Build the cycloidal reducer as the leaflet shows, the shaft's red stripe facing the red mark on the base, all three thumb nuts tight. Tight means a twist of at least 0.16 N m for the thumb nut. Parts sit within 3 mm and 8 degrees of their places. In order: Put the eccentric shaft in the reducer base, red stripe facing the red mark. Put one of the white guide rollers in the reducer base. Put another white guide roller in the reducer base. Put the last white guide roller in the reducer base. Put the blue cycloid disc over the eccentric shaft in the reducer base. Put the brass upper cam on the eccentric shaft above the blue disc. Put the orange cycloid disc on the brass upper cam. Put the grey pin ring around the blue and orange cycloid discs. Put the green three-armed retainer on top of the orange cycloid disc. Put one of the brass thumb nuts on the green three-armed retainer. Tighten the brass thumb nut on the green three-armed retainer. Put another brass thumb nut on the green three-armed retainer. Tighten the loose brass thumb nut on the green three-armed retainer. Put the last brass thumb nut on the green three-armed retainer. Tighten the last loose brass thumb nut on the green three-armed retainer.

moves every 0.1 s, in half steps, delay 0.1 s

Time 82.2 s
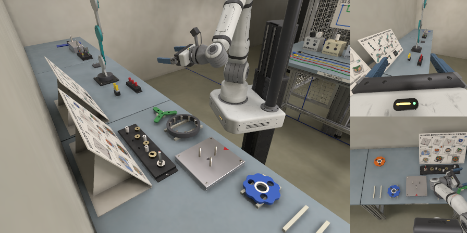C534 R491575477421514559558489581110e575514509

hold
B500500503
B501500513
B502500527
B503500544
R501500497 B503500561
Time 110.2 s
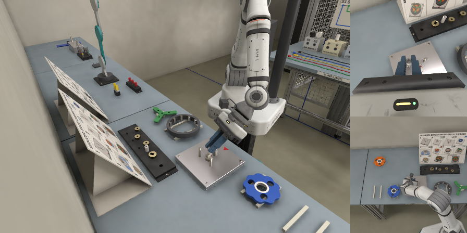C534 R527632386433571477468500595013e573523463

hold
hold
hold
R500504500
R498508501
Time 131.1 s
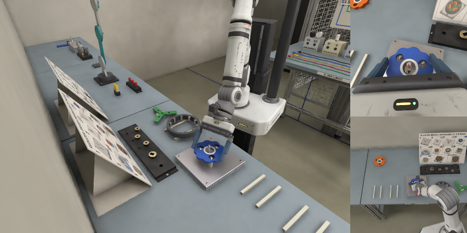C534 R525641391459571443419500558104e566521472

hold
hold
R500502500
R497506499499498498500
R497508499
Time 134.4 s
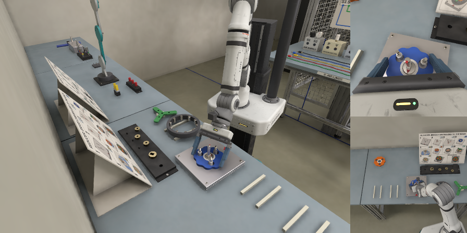C534 R525649391460571442418501557104e563524465

hold
hold
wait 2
R500476500
R498454501500502500460
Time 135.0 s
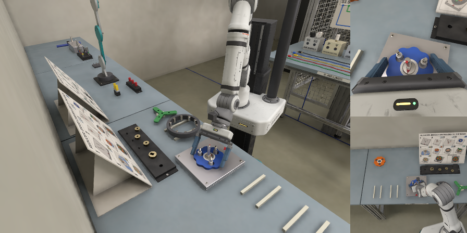C534 R525648391460571442418501557110e564523466

R494444505504502498460
R489452505508504494460
R485456505510506493460
R485466505510506493460
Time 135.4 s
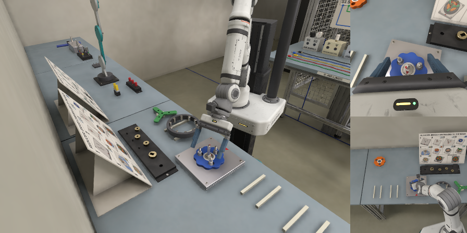C534 R523637392461575447420500560086e567519476

R485480507510506493460
R486492502509506491464
R484496503510506493500
R485496505510506493500
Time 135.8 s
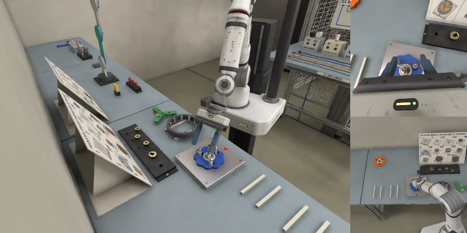C534 R519634393463581454423500564045e567519478

R485496507511506490500
R483498506514506487500
R479500507517508485500
R477502508518510483500
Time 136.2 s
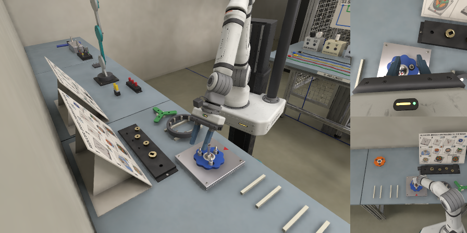C534 R516634394467587463426500567041e565519477

R474504510519512480500
R468504513522514476500
R466504512524514476500
R467504511524514476500
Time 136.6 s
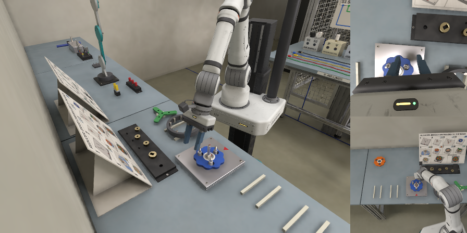C534 R510634396479596480433501574041e559522472

R467502511521514475500
R467500511521516475500
R467500511518520476500
R471502509513522481500
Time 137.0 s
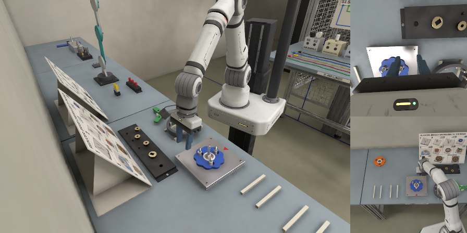C534 R503635398495600496442501581041e551526466

R478500506508522488500
R486500502504522494500
R487500501502526499500
R479500503500538500500
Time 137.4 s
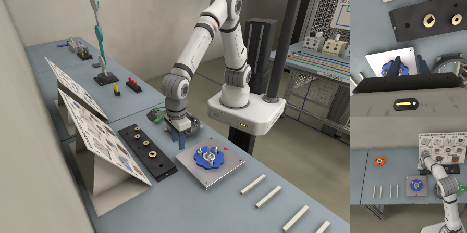C534 R499635399501600500457501590041e547529463

R467500504500566500500
R457500507500588500500
R452500507500598500500
R451498508500600500500
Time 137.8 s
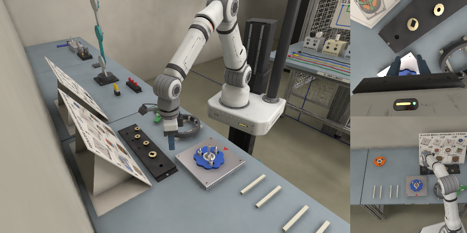C534 R491635400501600499511501599041e543531463

R452500507502600499500
R452500507502600499500
R452500505500600500500
R452508507500596500500
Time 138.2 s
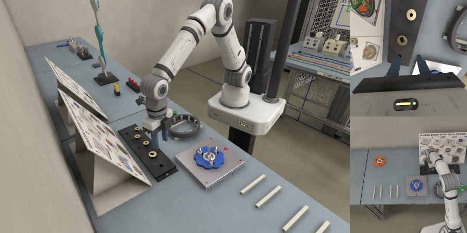C534 R481635401501600500574500567041e537534462

R460530505500582500500
R471550505500560500500
R485554500500532500500
R496542500
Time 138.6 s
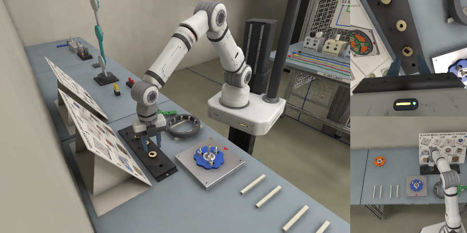C534 R475643402501600499596499528041e532538459

R500522500500502500500
hold
hold
hold
R501510497500496500500
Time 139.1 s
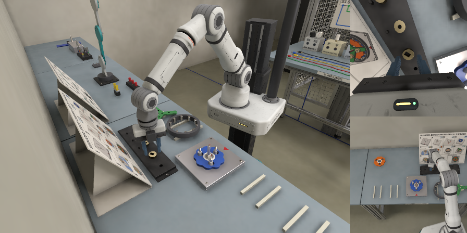C534 R475646402501600499596499527041e531539459

R501520497500492500500
R499526498500492500500
R500524500
R500514500
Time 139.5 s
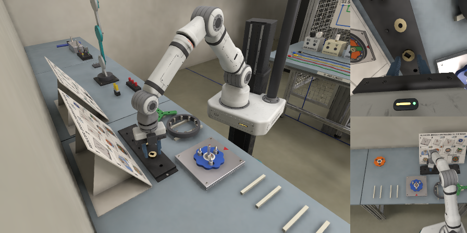C534 R475650401501600500595499532041e530541457

hold
hold
R500500500500500500477
hold
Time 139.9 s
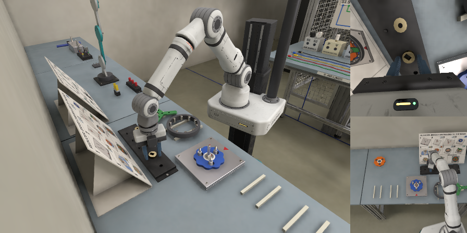C534 R475651401501600500595499532041e529541457

hold
hold
hold
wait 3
R501472502
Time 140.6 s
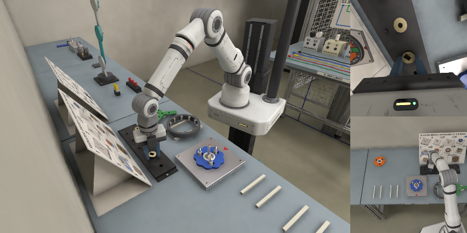C534 R475651401501600500595499532031e529542457

R504444500500506500500
R526424499500532500500
R551428496500562500500
R571446491500586500500
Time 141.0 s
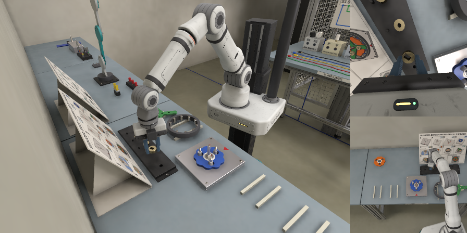C534 R478640401501600499599500517031e536535461

R580468492502598499500
R584484490501604497500
R584486490501604497500
R584484492499604498500
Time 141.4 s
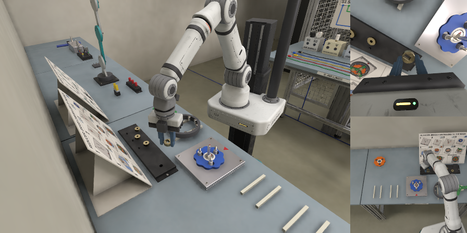C534 R494634399500600500586500450031e546529464

R584484490499606498500
R584486490499606498500
R582486491501604497500
R580486492501600497500
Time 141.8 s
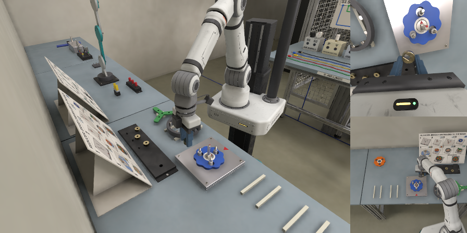C534 R514631397500600500520500402031e555525466

R574488492499592498500
R553502495499566498500
R530514497499540498500
R513514499500518500500
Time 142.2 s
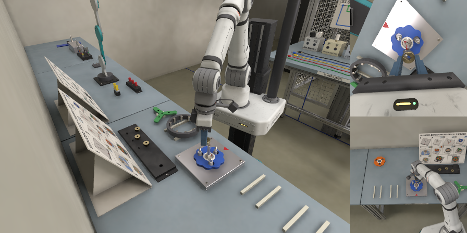C534 R525631396501600499471500404031e560523468

R504506498500506500500
hold
hold
hold
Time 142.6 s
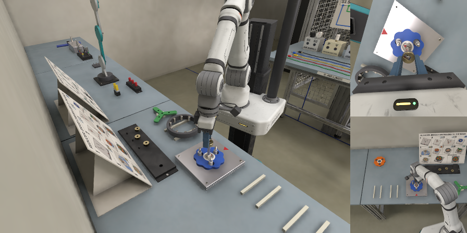C534 R526632396501600499469500405031e560523467

R500500500500494500500
R499504498500490500500
R499508498500492500500
R499510498
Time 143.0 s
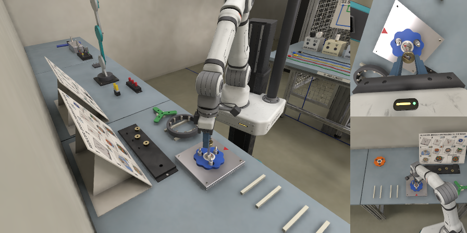C534 R526632395501600500473500404031e559524467

R500510500
R500512500
R500512500
R500512500
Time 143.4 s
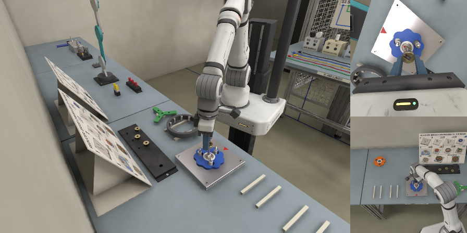C534 R525635395501600499473500404031e559524465

R501510502
R501510502
R498510501
R497510499
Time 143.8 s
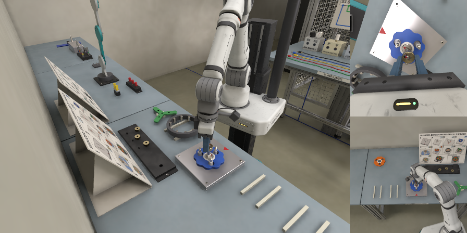C534 R526637395501600500473500404031e558525464

R500510500
R500510500
R500512500
R500512500
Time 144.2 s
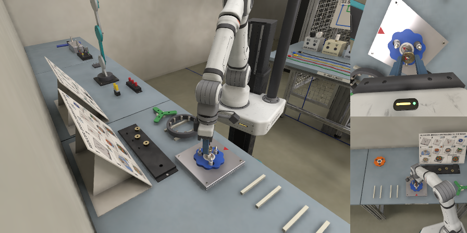C534 R525639395501600499473500404031e558526463

R501512502
R501510502
R500510500
R500510500
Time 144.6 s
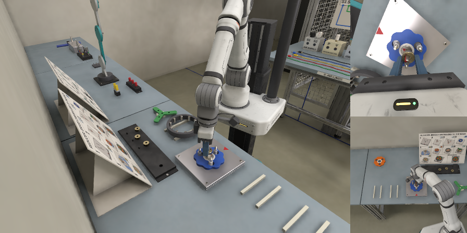C534 R525642395501600499473500404031e557526462

R500512500
R500512500
R500510500
R500510500
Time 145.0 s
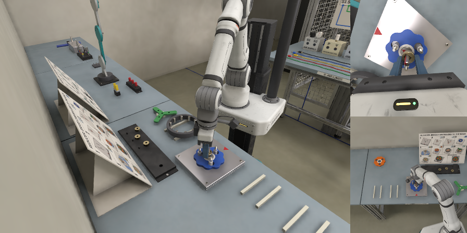C534 R525644395501600499473500404031e557527461

R501510502
R500512500
R500512500
R500510500
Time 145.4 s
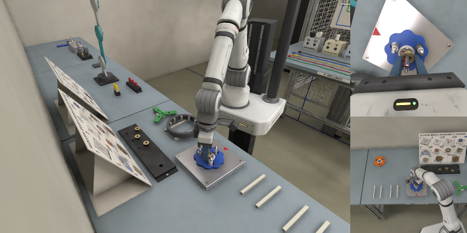C534 R526647395501600500473500404031e556528460

hold
hold
R500500500
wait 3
R500500500500500500514
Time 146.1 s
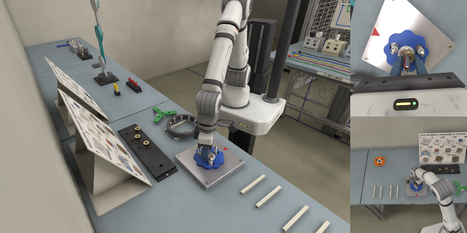C534 R526647395501600500473500404031e556528459

R500500500500500500505
hold
hold
hold
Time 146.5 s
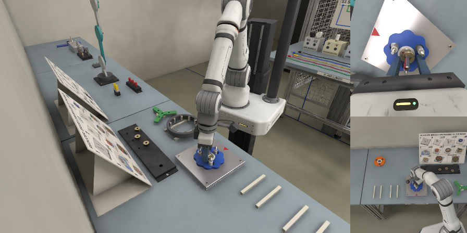C534 R526647395501600500473500404036e556528459

hold
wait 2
R500476500
R500450500501500502500
R498424496500502500500
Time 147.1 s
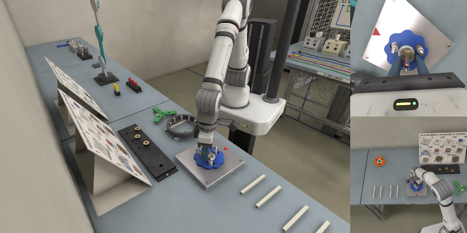C534 R525641395500600500473500404036e557526462

R500416487499504498540
R498428459498514490540
R500450429494522483540
R498476410493528479540
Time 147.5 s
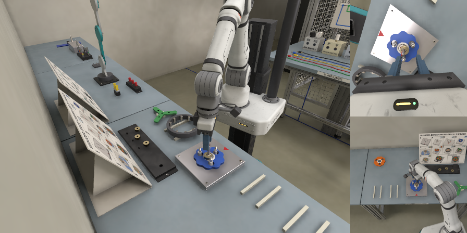C534 R525628387506600497465500406046e558526463

R498492406490528478540
R499498408488528479540
R496500407488530479540
R496498407487530482537
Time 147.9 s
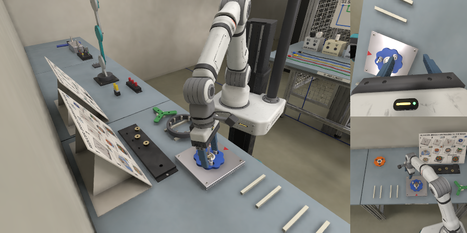C534 R525627368519597488446500416082e552533452

R498498406485530483500
R497498404483528483500
R496498405483528482500
R495498403483530482500
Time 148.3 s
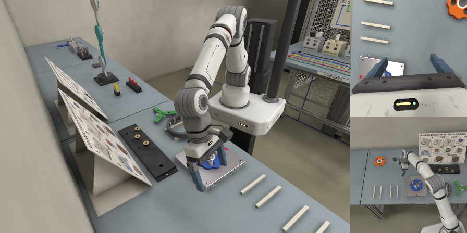C534 R524626346528592471428501431110e547542443

R495498403482530484500
R495498403481530487500
R493496404479530488500
R491496405479530488500
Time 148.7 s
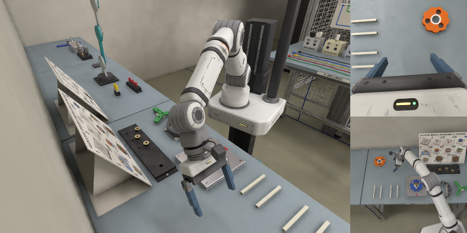C534 R523626329529585456416500445110e545551435

R491496405478530490500
R492496402478530490500
R493496404476530491500
R490504403477530493500
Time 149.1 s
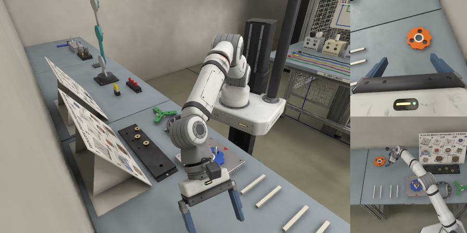C534 R521625306523574437406500466110e544561428

R489514406478528495500
R493542419482522495500
R498570439488516497500
R500580462
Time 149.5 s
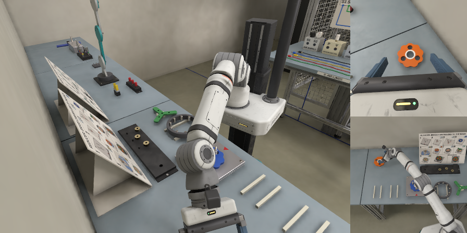C534 R520635291516566427402501480110e544575420

R502574477
R503560488
R503548492498500501500
R500528496
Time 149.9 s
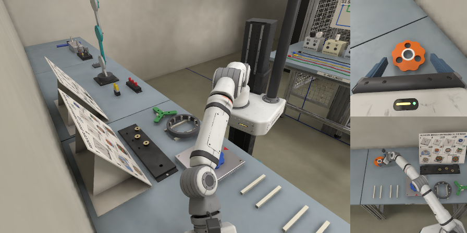C534 R521646289515566426402500480110e544584416

hold
hold
hold
R506510489
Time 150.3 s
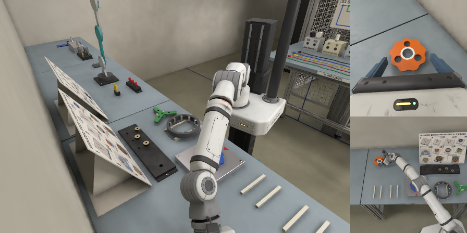C534 R520648289515566426402500480110e544585416

R510522478500502500500
R510532478
R503530488
R501518497
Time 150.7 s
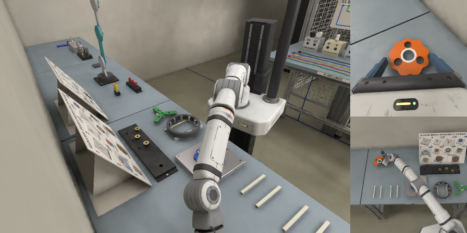C534 R522653285515566426402500481110e544593413

hold
hold
hold
R498500501500500500481
hold
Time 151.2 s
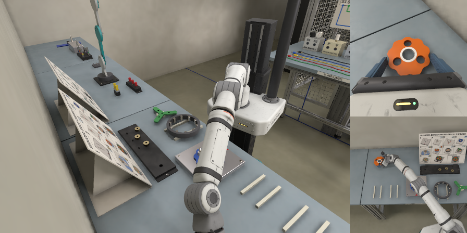C534 R522654285514566426402500481110e544593413

hold
hold
hold
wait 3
R500472500
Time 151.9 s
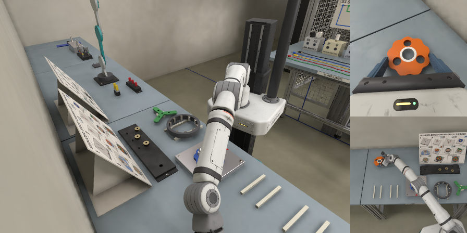C534 R522654285514566426402500481104e544593413

R500444500
R500414500
R503410505
R503410525
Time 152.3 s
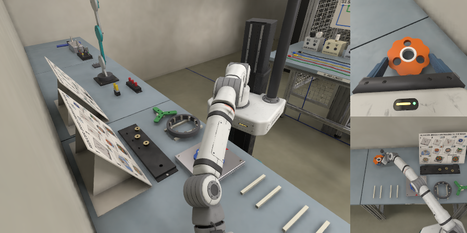C534 R522640285514566426402500481104e545586415

R503418554
R503442582500502500500
R504472604500504500500
R507494614
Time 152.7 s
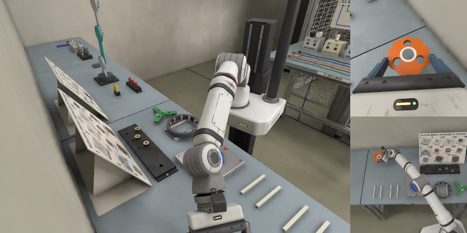C534 R522628300513565425402500482104e547561427

R506498618502502499500
R506500616502504499500
R506500616
R507500616500502500500
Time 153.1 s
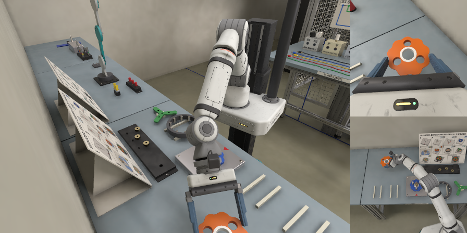C534 R524627324512565425401500485104e550542442

R505500615500502500500
R505500615502504499500
R505500615
R507500616500502500500
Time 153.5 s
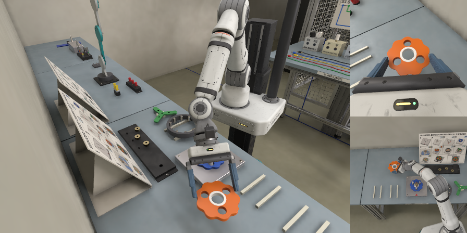C534 R525627348510565425401500487104e553530457

R505500615500504500500
R507498614
R507498614500502500500
R505500615500502500500
